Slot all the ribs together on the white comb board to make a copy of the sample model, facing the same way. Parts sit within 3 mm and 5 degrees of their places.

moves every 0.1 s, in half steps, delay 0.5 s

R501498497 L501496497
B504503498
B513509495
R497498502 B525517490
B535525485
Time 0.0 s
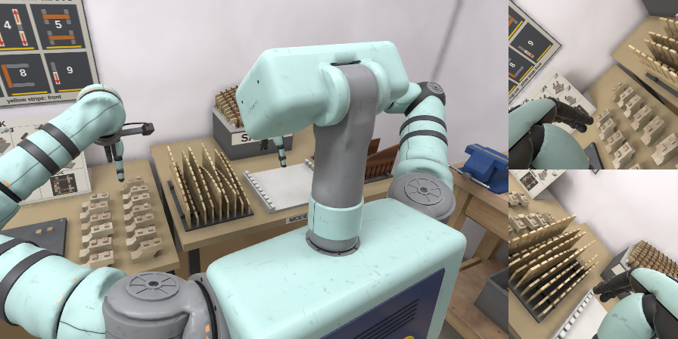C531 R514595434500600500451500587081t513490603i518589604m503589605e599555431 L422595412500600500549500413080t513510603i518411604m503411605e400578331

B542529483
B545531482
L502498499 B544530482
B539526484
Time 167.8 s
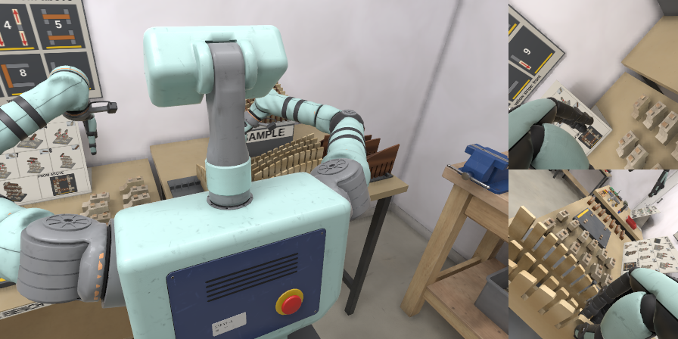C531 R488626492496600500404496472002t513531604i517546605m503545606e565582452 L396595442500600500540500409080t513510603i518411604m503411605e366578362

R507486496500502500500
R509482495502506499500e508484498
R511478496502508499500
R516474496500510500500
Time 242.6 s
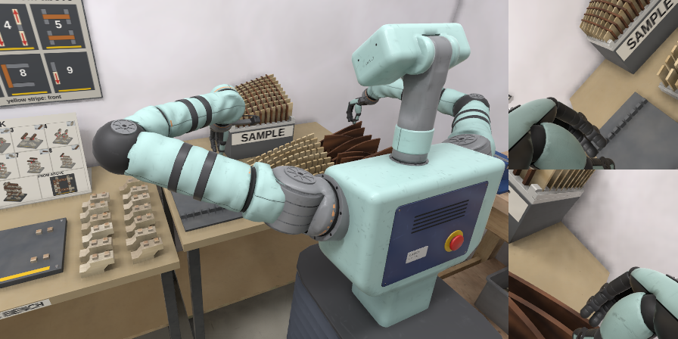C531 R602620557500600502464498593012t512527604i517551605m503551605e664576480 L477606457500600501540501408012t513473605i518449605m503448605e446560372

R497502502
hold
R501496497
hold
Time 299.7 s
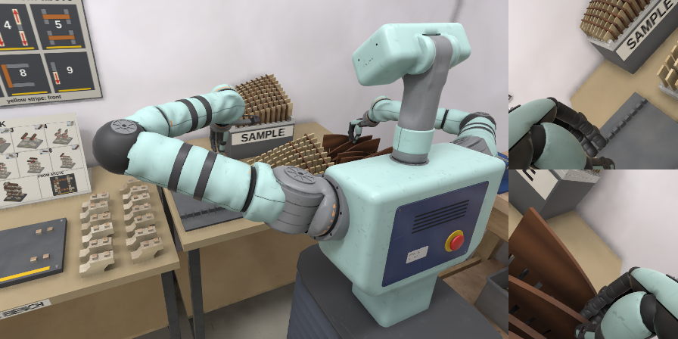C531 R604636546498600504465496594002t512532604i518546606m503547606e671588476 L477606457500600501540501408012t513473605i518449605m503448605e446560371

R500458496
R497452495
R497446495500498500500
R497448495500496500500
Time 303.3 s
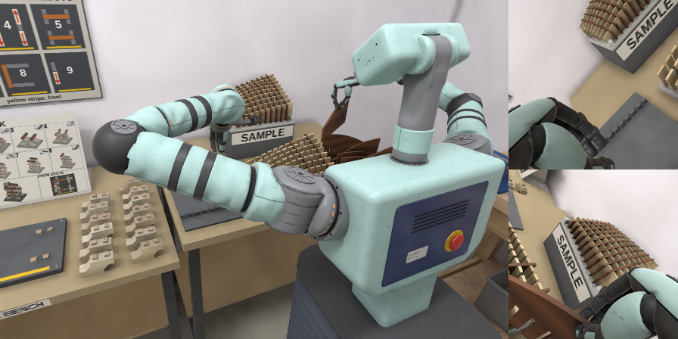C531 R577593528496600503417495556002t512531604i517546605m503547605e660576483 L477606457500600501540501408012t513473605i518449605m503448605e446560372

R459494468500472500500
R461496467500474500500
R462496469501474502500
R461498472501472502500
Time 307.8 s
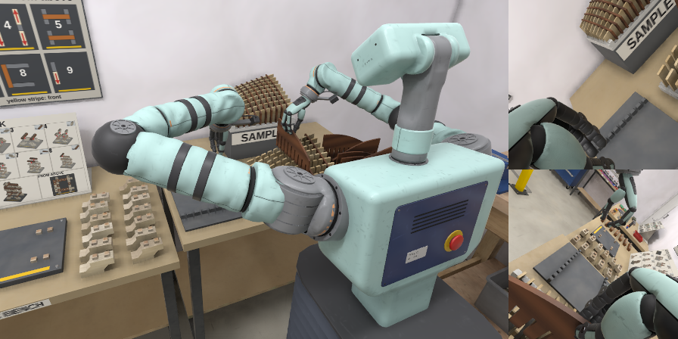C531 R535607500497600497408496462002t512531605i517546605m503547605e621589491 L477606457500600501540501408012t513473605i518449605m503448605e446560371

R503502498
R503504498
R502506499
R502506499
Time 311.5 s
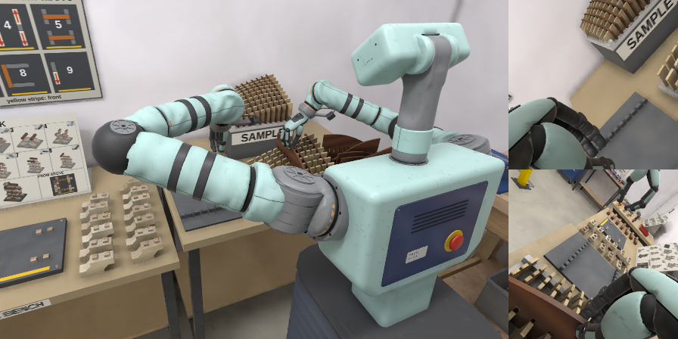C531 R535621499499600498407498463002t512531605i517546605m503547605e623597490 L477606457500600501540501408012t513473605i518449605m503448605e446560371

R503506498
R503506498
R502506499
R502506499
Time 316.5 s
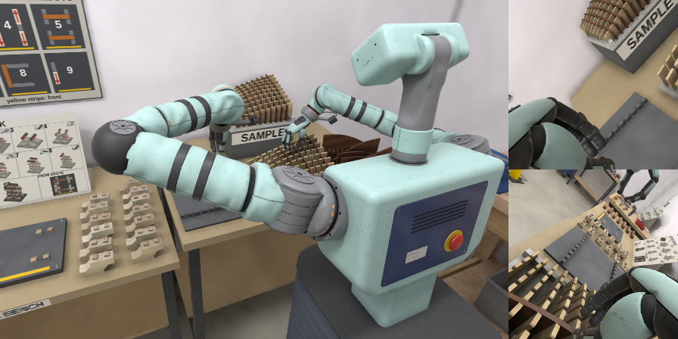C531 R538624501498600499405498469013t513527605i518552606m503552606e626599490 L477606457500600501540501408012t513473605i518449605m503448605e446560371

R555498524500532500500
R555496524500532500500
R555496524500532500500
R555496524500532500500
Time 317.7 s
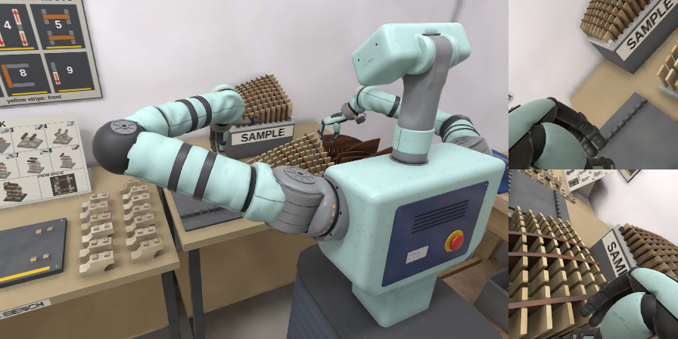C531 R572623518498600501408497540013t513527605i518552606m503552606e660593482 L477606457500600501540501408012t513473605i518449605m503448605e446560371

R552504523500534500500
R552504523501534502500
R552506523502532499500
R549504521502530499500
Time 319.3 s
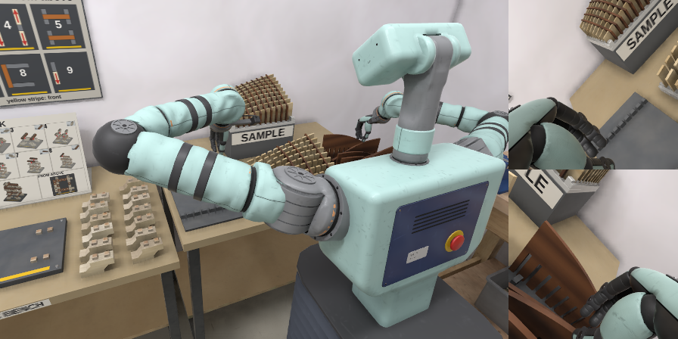C531 R609628536499600504464496593013t513527605i518552606m503552606e679584470 L477606457500600501540501408012t513473605i518449605m503448605e446560372

hold
hold
R498496497
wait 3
R502500499
R500506500
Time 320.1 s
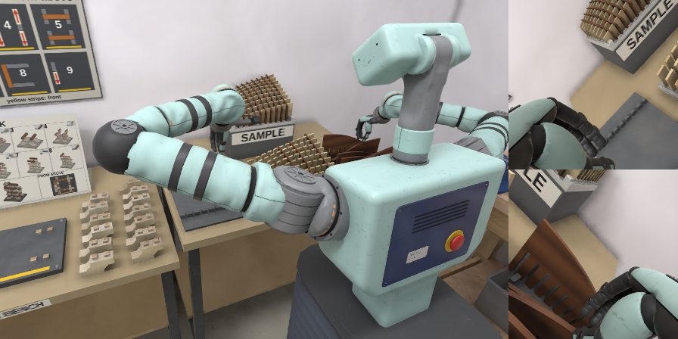C531 R609628536499600504464496593013t513527605i518552606m503552606e679584469 L477606457500600501540501408012t513473605i518449605m503448605e446560372

R500508500498502501500
R502508499
R502508499
R502508499
R501508497
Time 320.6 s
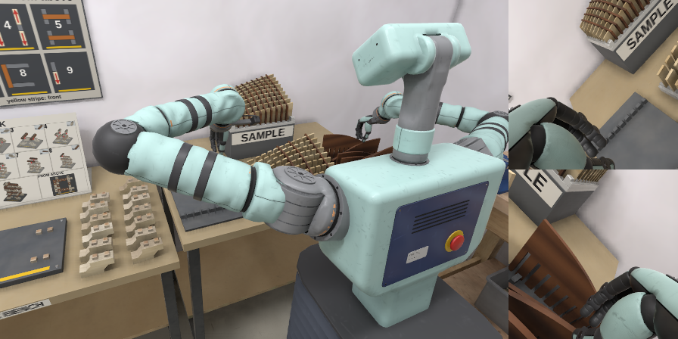C531 R609629536499600504464496593013t513527605i518552606m503552606e679585470 L477606457500600501540501408012t513473605i518449605m503448605e446560372

R501508497
R499508498
R499508498
R501508497
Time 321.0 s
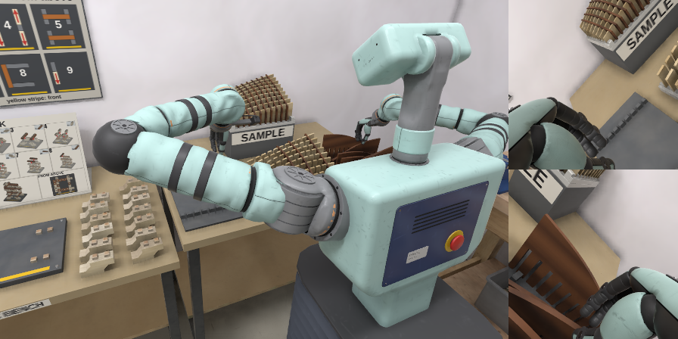C531 R609631536499600503465496594013t513527605i518552606m503552606e679586470 L477606457500600501540501408012t513473605i518449605m503448605e446560372

R501506497
hold
hold
hold
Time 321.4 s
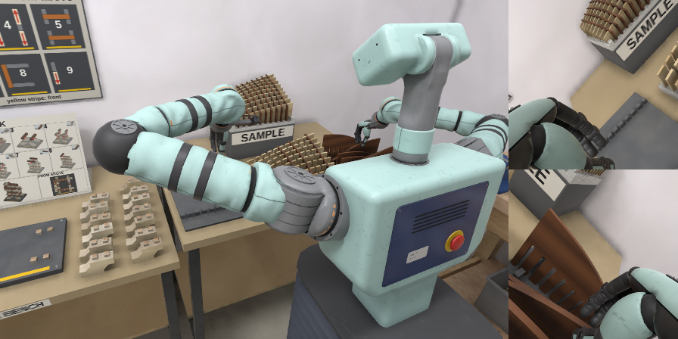C531 R609634536499600503465496594013t513527605i518552606m503552606e679587470 L477606457500600501540501408012t513473605i518449605m503448605e446560372

Rt500507500i500494500m501493500
hold
Ri500493499m500493499
Rt500502499i500493499m500498499
Rt501506498i499497499m500497498
Rt501511496i499496498m500496498
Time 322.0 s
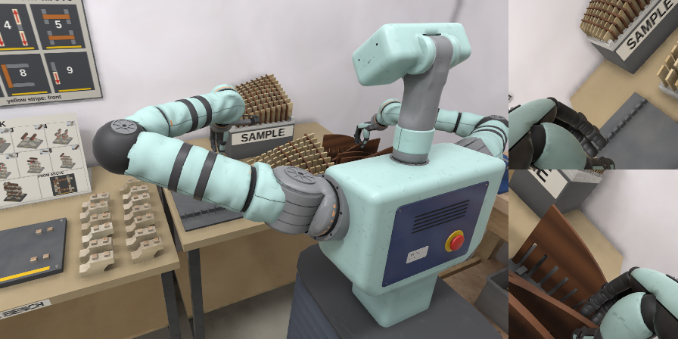C531 R609635536499600503465496594013t513527605i518552606m503552606e679588470 L477606457500600501540501408012t513473605i518449605m503448605e446560372

hold
Ri500495498
hold
hold
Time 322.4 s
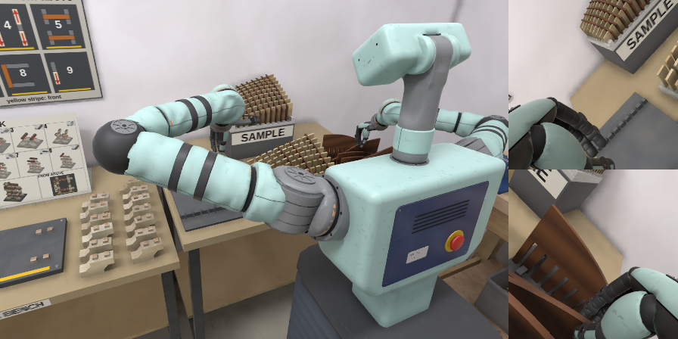C531 R609635536499600503465496594003t512530605i518546606m503547606e679588470 L477606457500600501540501408012t513473605i518449605m503448605e446560372

R499494498
R499490498
R501482497
R501476497
R500468496
R498462497
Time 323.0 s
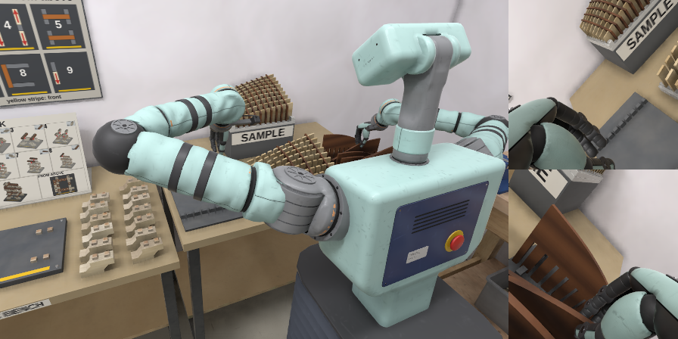C531 R609635536499600503465496594002t512532605i518546605m503547606e679588470 L477606457500600501540501408012t513473605i518449605m503448605e446560372

R498456497
R498450497
R498446497500498500500
R496440498
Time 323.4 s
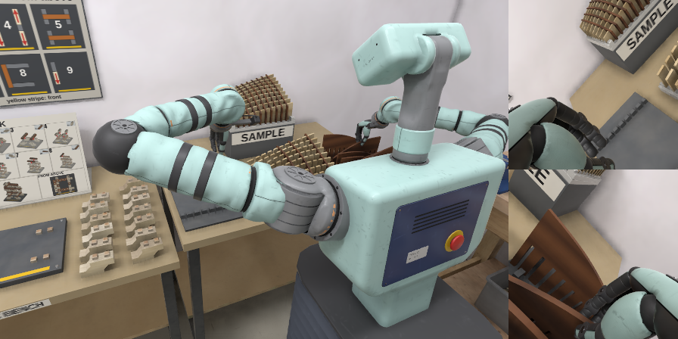C531 R609633536499600503465496594002t512532605i518546605m503547606e679587470 L477606457500600501540501408012t513473605i518449605m503448605e446560372

R498440497500498500500
R499444494
R499450494500498500500
R497456495500496500500
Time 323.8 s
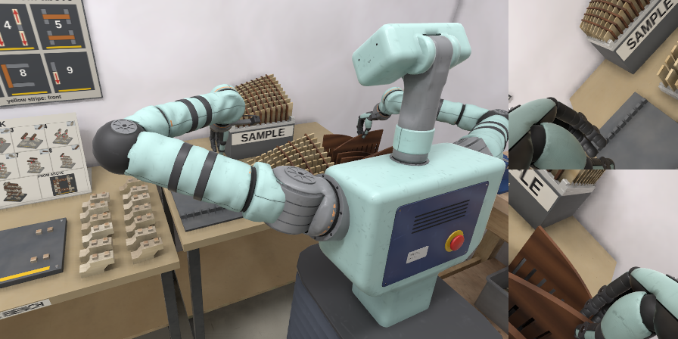C531 R608624536499600503465496594002t513532605i518546605m503547606e679583470 L477606457500600501540501408012t513473605i518449605m503448605e446560372

R493464495500494500500
R491470496500494500500
R490476494500494500500
R492484493500494500500
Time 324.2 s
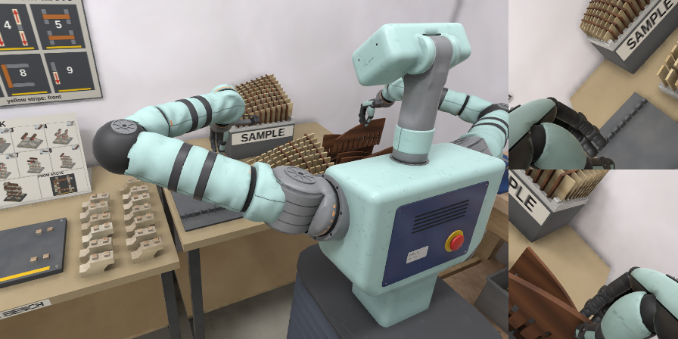C531 R608612535499600503464496593002t513532605i518546605m503547606e678578470 L477606457500600501540501408012t513473605i518449605m503448605e446560372

R497490495
hold
hold
R498494497
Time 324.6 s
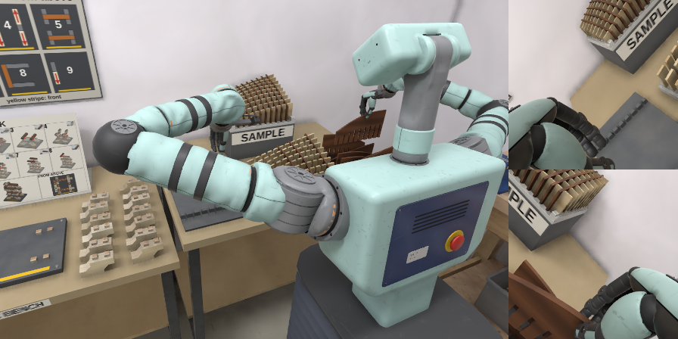C531 R606604535499600503460496592002t513532605i518546605m503547606e677576471 L477606457500600501540501408012t513473605i518449605m503448605e446560372

R494492494500496500500
R489490493500492500500
R486488492501492502500
R483486491501488502500
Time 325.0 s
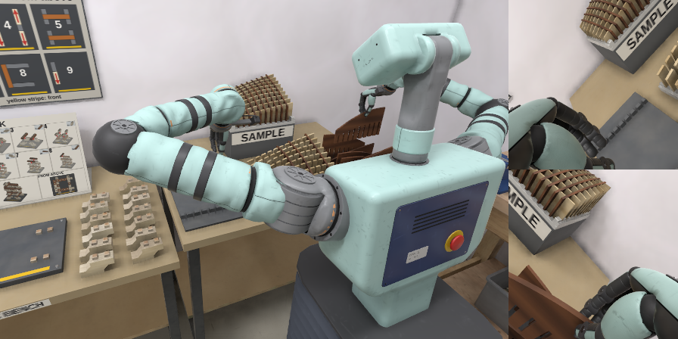C531 R605602534499600503458497590002t513532605i518546605m503547606e676576471 L477606457500600501540501408012t513473605i518449605m503448605e446560372

R480486489500486500500
R476486486500484500500
R471486482501480502500
R467488479501478502500
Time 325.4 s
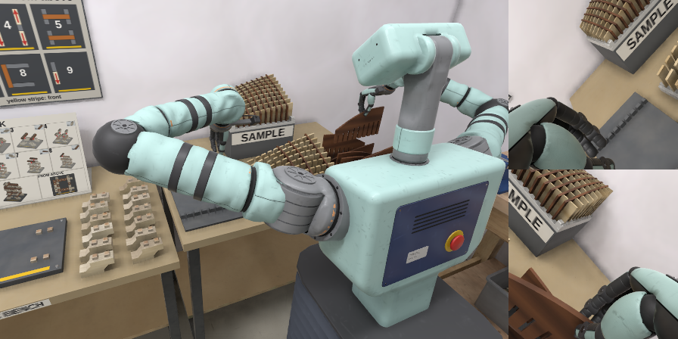C531 R604601534499600503455497589002t513532605i518546605m503547606e676576472 L477606457500600501540501408012t513473605i518449605m503448605e446560372

R465488479500476500500
R461486476500474500500
R458486475500472500500
R458486475500470500500
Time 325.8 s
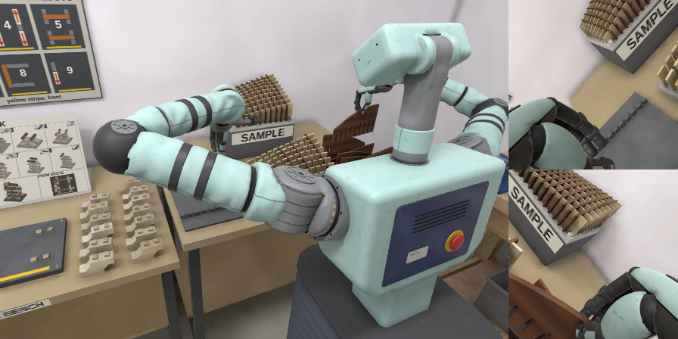C531 R599599532498600503446496584002t513532605i518546605m503547606e674576474 L477606457500600501540501408012t513473605i518449605m503448605e446560372

R457486474501470502500
R457486474499470503500
R458484475498472501500
R458484478500472500500
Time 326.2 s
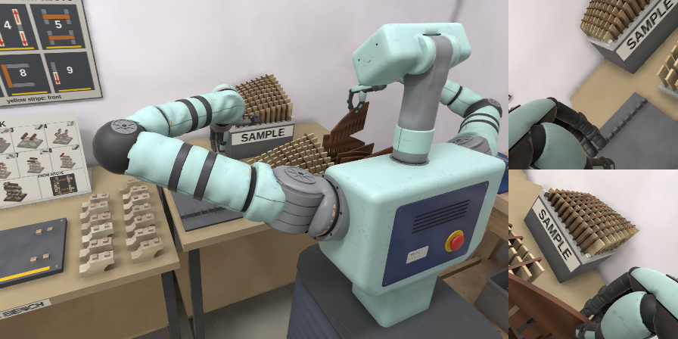C531 R591597527497600503431496573002t513532605i518546605m503547606e670577476 L477606457500600501540501408012t513473605i518449605m503448605e446560372

R458486478501470502500
R459488477501470502500
R459486477500472500500
R459488477500472500500
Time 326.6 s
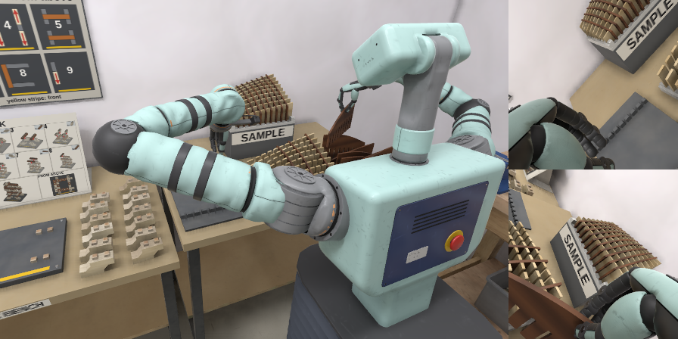C531 R582595522496600502417495555002t513532605i518546605m503547606e665579480 L477606457500600501540501408012t513473605i518449605m503448605e446560372

R459490477501470502500
R458492475499470503500
R457494474500472500500
R457498474500472500500
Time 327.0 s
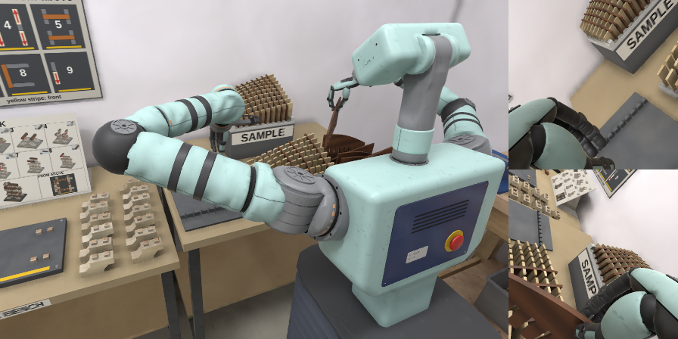C531 R572592518495600502406495535002t513532605i518546605m503547606e657580484 L477606457500600501540501408012t513473605i518449605m503448605e446560372

R459500477501472502500
R459506477501472502500
R461512476501472502500
R465518479501474502500
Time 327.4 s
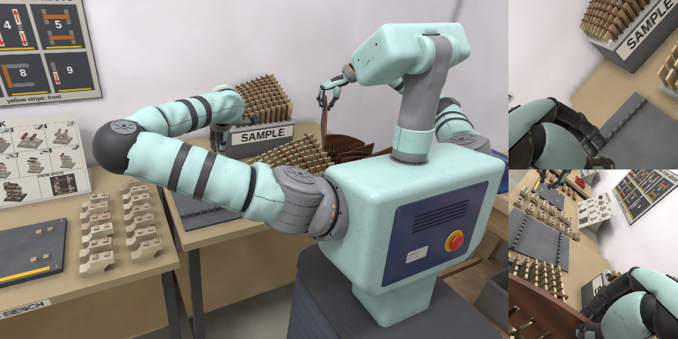C531 R562591513495600500401495513002t513532605i518546605m503547606e648581488 L477606457500600501540501408012t513473605i518449605m503448605e446560371

R467520479500476500500
R471522482500480500500
R476522486501482502500
R480520489501484502500e468524500
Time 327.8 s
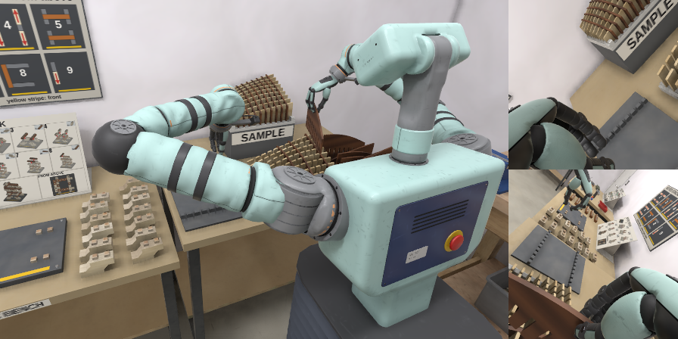C531 R553592508495600499401495491002t513532605i518546605m503547606e638583490 L477606457500600501540501408012t513473605i518449605m503448605e446560371

R484520488500488500500
R490518490500492500500
R493514492500494500500
R496510493500496500500
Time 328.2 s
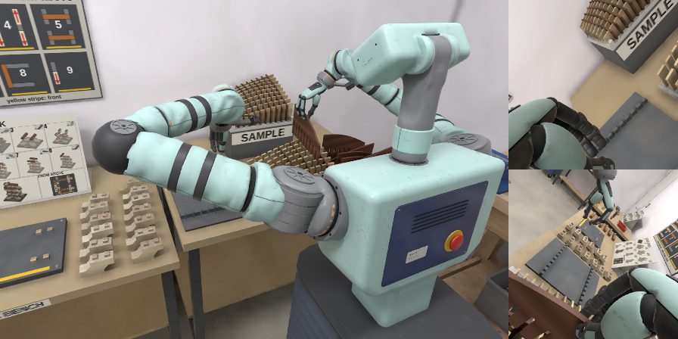C531 R545597504495600498404494473002t513532605i518546605m503547606e630586491 L477606457500600501540501408012t513473605i518449605m503448605e446560371

R500504496
hold
R502498499500498500500
hold
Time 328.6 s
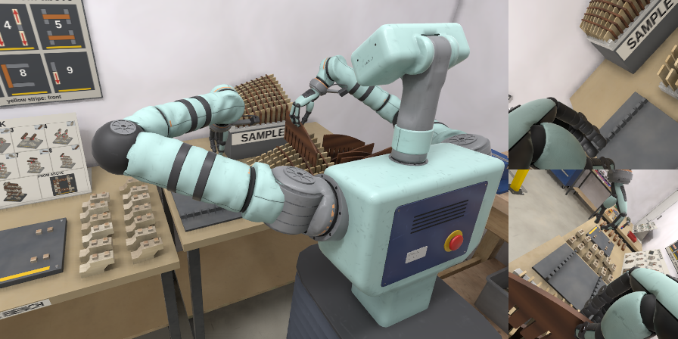C531 R541602502495600498407494463002t513532605i518546605m503547606e625590491 L477606457500600501540501408012t513473605i518449605m503448605e446560371

hold
hold
hold
R503496498
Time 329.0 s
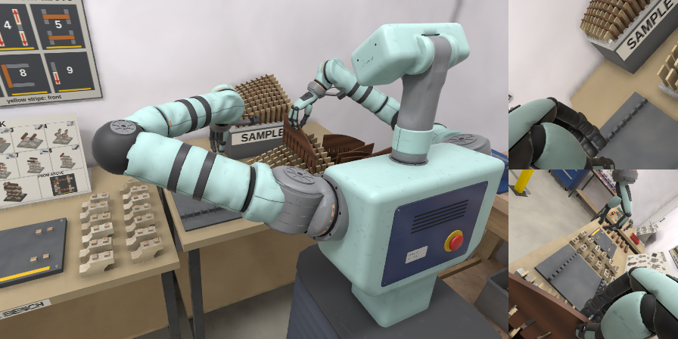C531 R540604502495600498408494462002t513532605i518546605m503547606e624592491 L477606457500600501540501408012t513473605i518449605m503448605e446560371

R504496500t500509497i499494498m501495498
hold
R503496498
hold
hold
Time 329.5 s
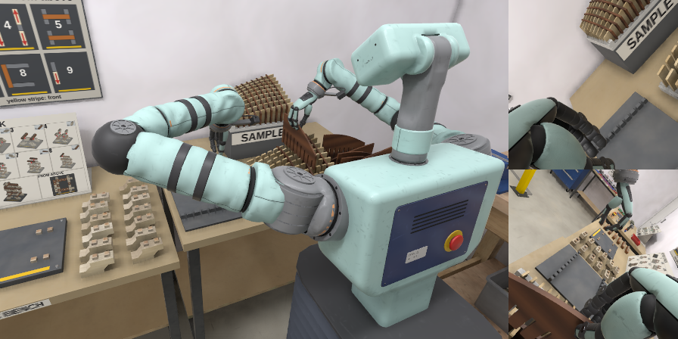C531 R540604502495600498408494461002t513532605i518546605m503547606e624592491 L477606457500600501540501408012t513473605i518449605m503448605e446560371

R503500498
R503504498501498502500
R504504500
hold
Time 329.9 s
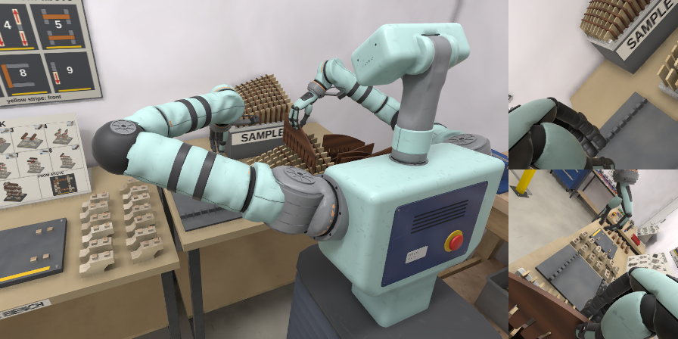C531 R540604502495600498408494461002t512532605i518546606m503546606e624591491 L477606457500600501540501408012t513473605i518449605m503448605e446560371

R502498499498498501500
hold
hold
hold
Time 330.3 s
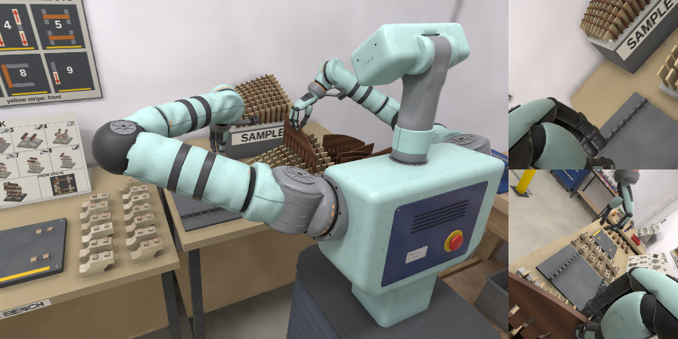C531 R540604502494600498408494460002t512532605i518546606m504546606e624592491 L477606457500600501540501408012t513473605i518449605m503448605e446560371

hold
R503498498503500501500
hold
R503498498502500499500
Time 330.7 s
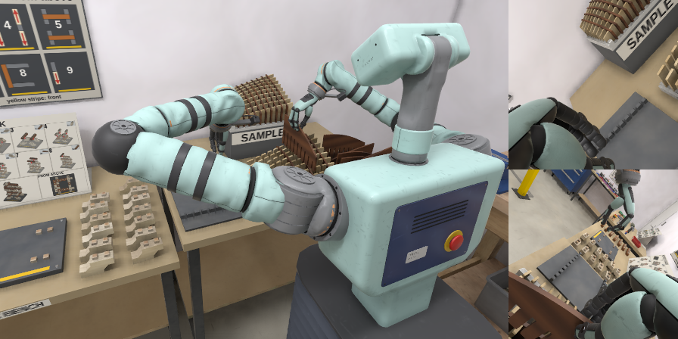C531 R540605502494600497409493459002t512532605i518546606m504546606e624593491 L477606457500600501540501408012t513473605i518449605m503448605e446560371

R503500498
R502504496
R502506496
R503506498
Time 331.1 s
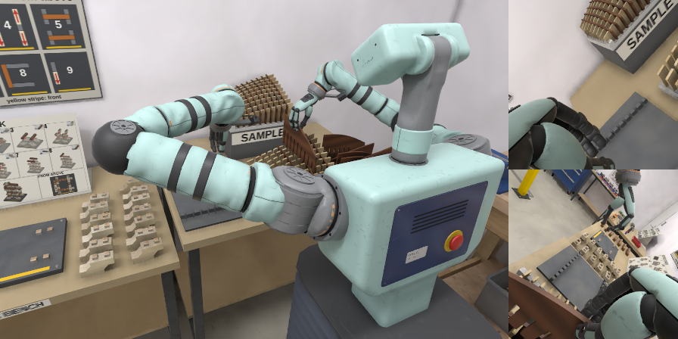C531 R540605502494600498409493459002t512532605i518546606m504546606e625593491 L477606457500600501540501408012t513473605i518449605m503448605e446560371

R503506498
R503506498
R502506499
R501506497
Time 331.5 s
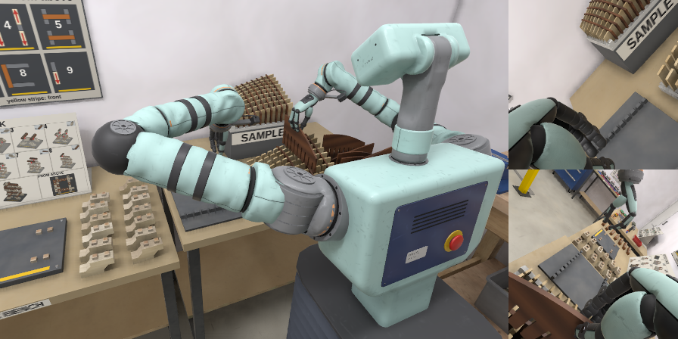C531 R541606502494600498409494459002t512532605i518546606m504546606e625593491 L477606457500600501540501408012t513473605i518449605m503448605e446560371

R501508497
R502508499
R502506499
R502506499
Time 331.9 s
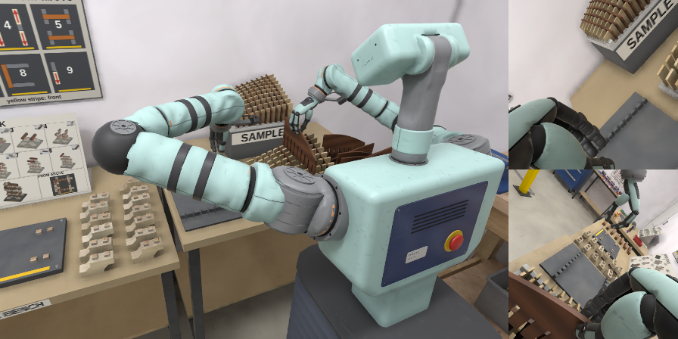C531 R541608502494600498409494459002t512532605i518546606m504546606e625595491 L477606457500600501540501408012t513473605i518449605m503448605e446560371

R503506498
R503506498
R503506498
R502508499
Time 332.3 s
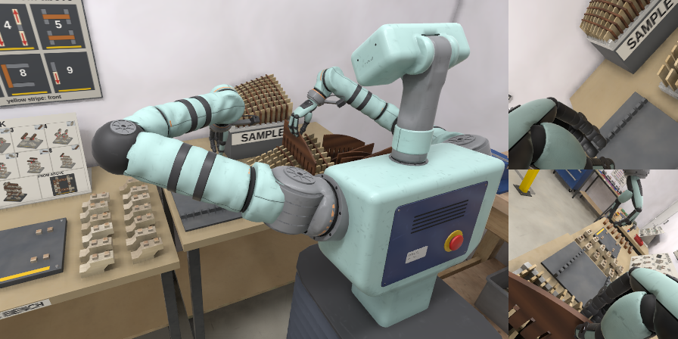C531 R541611502494600498409494459002t512532605i518546606m504546606e625596490 L477606457500600501540501408012t513473605i518449605m503448605e446560371

R502508499
R503506498
R503506498
R503506498
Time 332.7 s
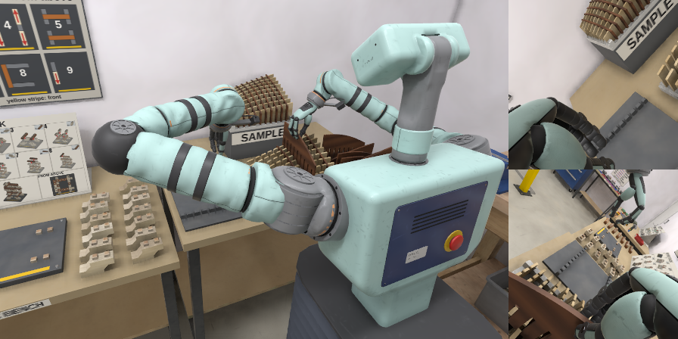C531 R541613502494600498409494459002t512532605i518546606m504546606e626598490 L477606457500600501540501408012t513473605i518449605m503448605e446560371

R501506497
R502506499
R502506499
R502506499
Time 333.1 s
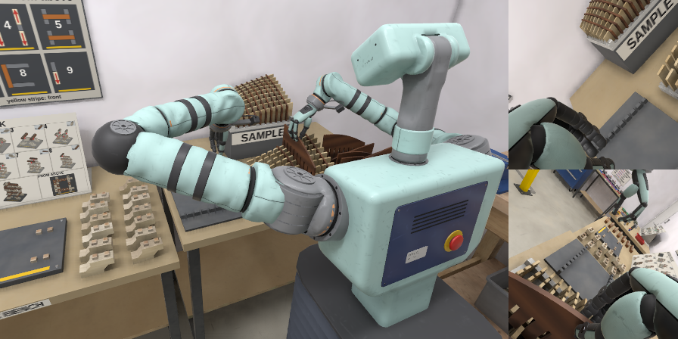C531 R541615502494600498409494459002t512532605i518546606m504546606e626599490 L477606457500600501540501408012t513473605i518449605m503448605e446560371

R502504496
R502500496
hold
hold
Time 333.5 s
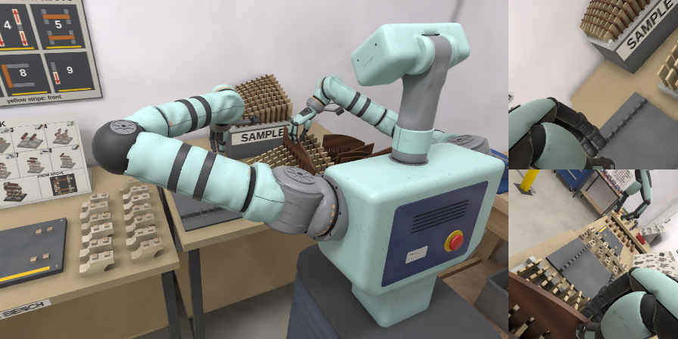C531 R541617502494600498409494459002t512532605i518546606m504546606e626600489 L477606457500600501540501408012t513473605i518449605m503448605e446560371

R502498499
hold
R501498497
R501498497498500501500
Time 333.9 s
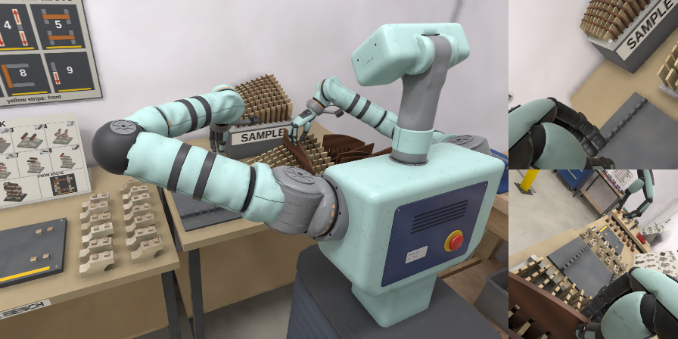C531 R541619502494600498409494459002t512532605i518546606m504546606e627601489 L477606457500600501540501408012t513473605i518449605m503448605e446560371

R501500497m500497498
R502500499
R502500499
R501502497
R501504497
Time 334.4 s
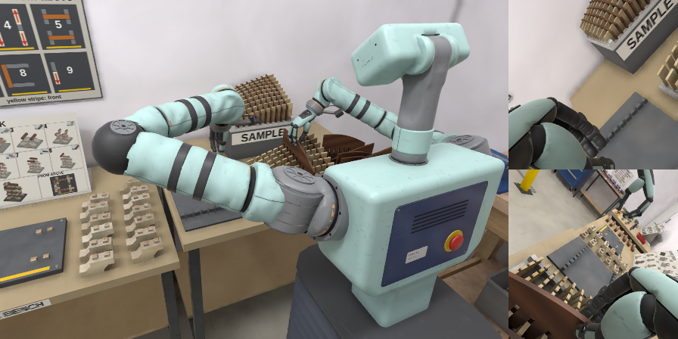C531 R541619502494600498409494459002t512532605i518546606m504546606e626602489 L477606457500600501540501408012t513473605i518449605m503448605e446560371

R502504499
R502506499
R503508498
R502496499
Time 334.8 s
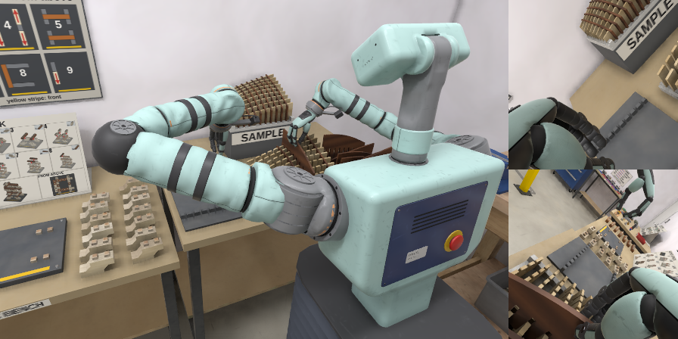C531 R540620502494600497409493459002t512532605i518546606m503546606e626602489 L477606457500600501540501408012t513473605i518449605m503448605e446560371

R501494502
hold
hold
hold
